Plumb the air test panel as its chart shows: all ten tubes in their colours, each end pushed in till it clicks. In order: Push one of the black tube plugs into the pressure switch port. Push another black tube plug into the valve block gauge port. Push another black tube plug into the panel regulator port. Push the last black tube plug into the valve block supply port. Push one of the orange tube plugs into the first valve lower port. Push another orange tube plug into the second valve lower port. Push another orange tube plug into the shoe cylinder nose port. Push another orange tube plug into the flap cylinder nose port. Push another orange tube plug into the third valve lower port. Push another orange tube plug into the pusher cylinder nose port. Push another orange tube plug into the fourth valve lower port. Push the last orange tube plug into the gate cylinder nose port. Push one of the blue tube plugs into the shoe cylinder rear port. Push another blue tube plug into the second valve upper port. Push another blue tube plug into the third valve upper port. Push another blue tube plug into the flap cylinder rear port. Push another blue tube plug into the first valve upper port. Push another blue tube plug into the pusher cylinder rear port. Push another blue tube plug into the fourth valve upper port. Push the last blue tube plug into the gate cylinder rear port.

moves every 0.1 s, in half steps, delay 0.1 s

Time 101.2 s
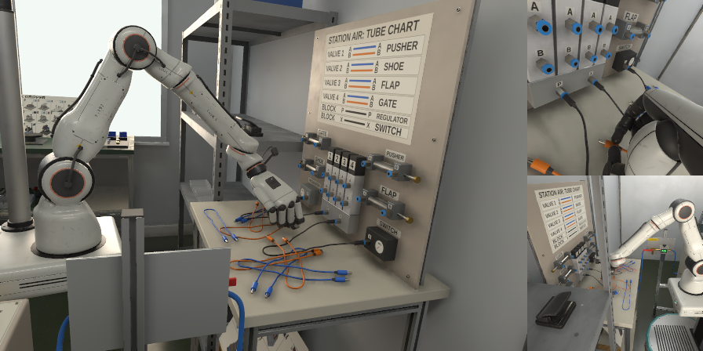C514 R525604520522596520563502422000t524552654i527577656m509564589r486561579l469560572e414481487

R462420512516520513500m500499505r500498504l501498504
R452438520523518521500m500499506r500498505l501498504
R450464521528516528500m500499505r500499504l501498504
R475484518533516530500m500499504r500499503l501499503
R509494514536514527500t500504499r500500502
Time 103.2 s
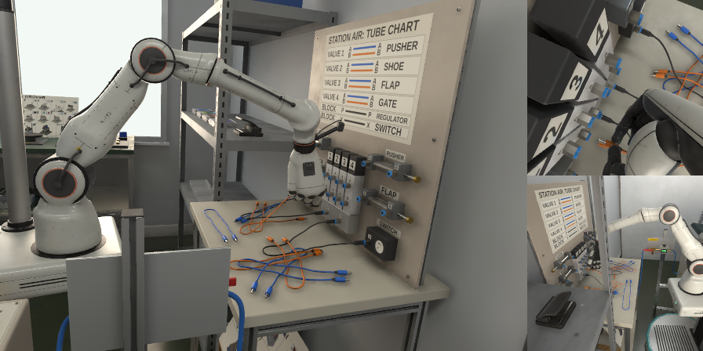C514 R543582537501560580520578441000t524552655i526577657m509563593r486560583l469558575e434490481

R503498503499502503500t501509496i502491495m500501498r499501498l500501498
R507500508498504505500
R510500509498504507500m500500499r500501499
R509500507498502507500t501511495i501489493
Rt501513494i501487492
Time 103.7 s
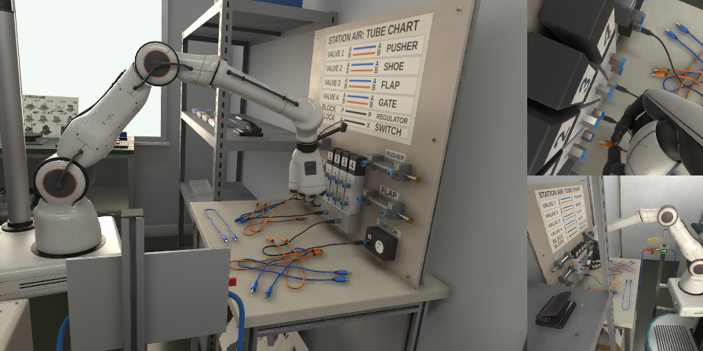C514 R545583539501561579514578440000t524552655i527577657m509564589r485561580l468559572e437493482

R499498503t502515493i503485491
Rt502513494i503486492
Rt501509496i501491495m500501499r500501499
Rt500509496
hold
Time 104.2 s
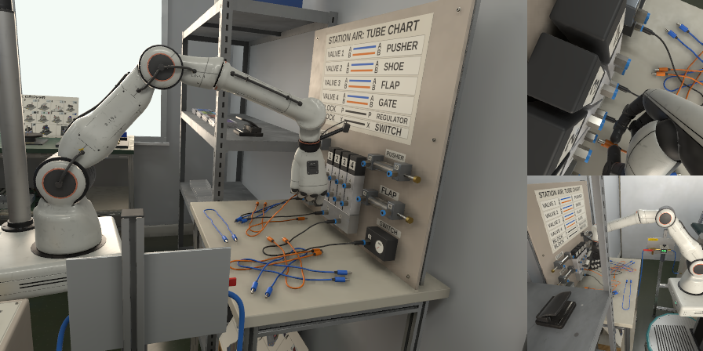C514 R545583539500561579514578439000t525552655i528577657m509564589r486561579l469559572e438493483

Rm500499500
hold
R499498498
R500496500
R502496499
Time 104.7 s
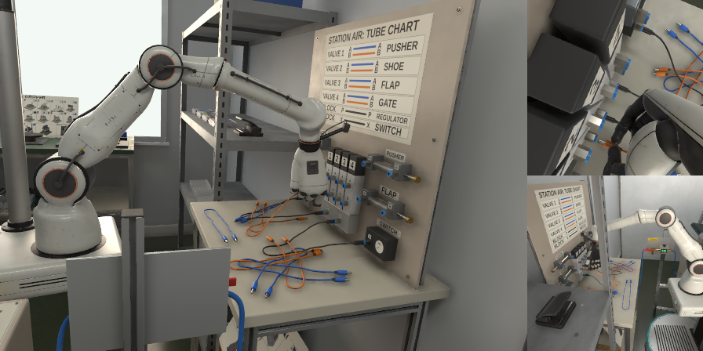C514 R545583539500561579514578439000t524552655i527577657m509564588r486561579l469559572e438493483

R503498501
R504498500
R504498500
hold
hold
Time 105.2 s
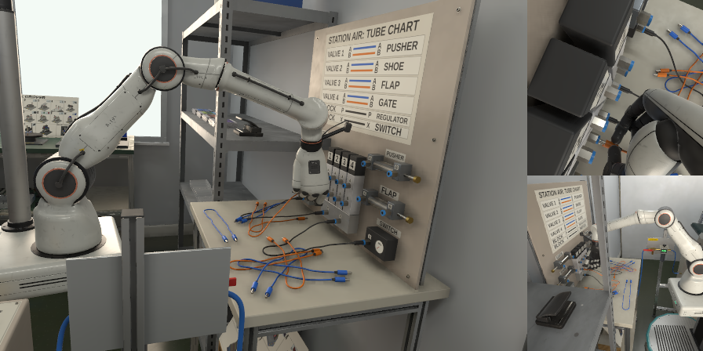C514 R547582540500561579514578439000t524552655i527577657m509564588r486561579l469559572e439494483

R500498500
R501498502
hold
R501496502t502511495i502489493
R503496501t502513494i502487492m500500501
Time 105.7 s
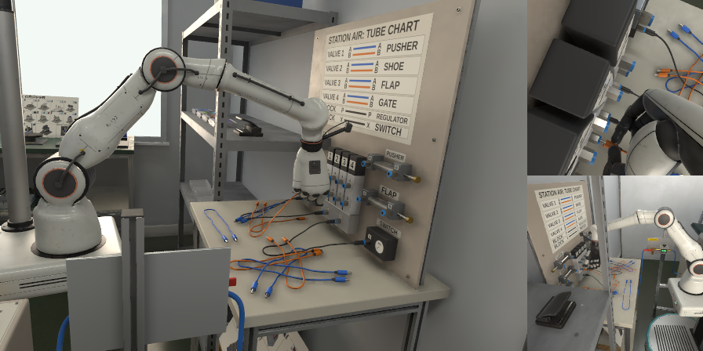C514 R547582540500561579514578439000t524552655i527577657m509564588r486561579l469559572e439494483

R503496503t502514493i503485491
R506496504t503516492i504483490
R508494505500500500500t503518491i503482488
R508492505t503519490i502481487
R510496505
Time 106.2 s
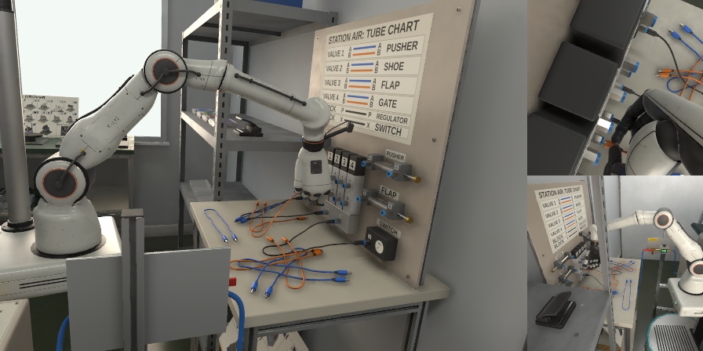C514 R548582541500562579513578439000t523553655i526577657m509564589r486561579l469559572e441496484

R513496506
R513494506
R514494508
R514494508
hold
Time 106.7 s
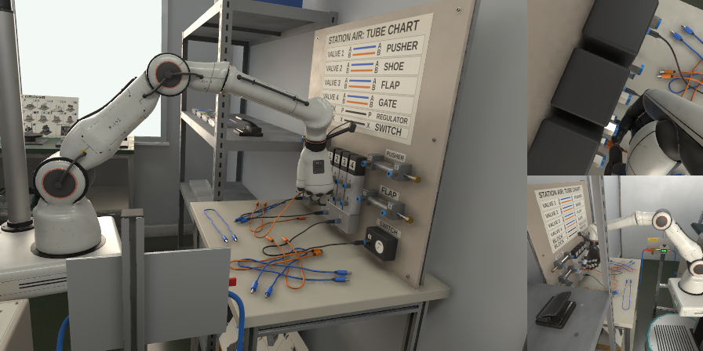C514 R550582541500562579513578439000t522554654i526578657m509564589r486561579l469559572e443497484

hold
hold
R503494503
R500496500
R496496500
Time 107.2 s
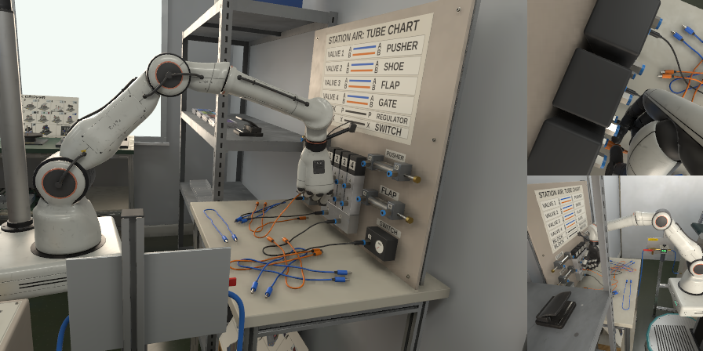C514 R550582541500561579513578439000t521554654i526578657m509564589r486561579l469559572e442497484

R492498497
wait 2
Ri504481488
hold
Rt503514493i503486492
Rt501505498i501495498
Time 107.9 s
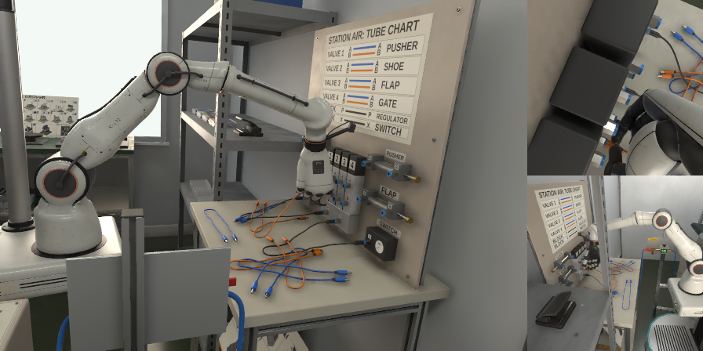C514 R550582541500561579514578439000t523553654i526577657m509564589r486561579l469559572e441496484

R497498499t499499500i499500500
Ri499501500
R500498500t500498500i499502500
Rt500497500i500503500
Rt500494500i499507499m500499502r500499502l500499502
